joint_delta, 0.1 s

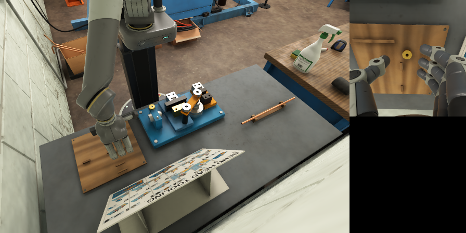R joints 22 46 -13 91 -1 52 -53, 570 -316 75, -1 0 -100, 100 -3 -1, 60, tips 0 -50 176, 30 32 178, 0 33 178, -30 33 178. Torso joints 840. Base. Camera 967 -287 729, -51 29 -81, 47 88 2

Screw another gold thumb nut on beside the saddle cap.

R510508510501505480483486t500512500i500497500m500496500r500496500 B500500500
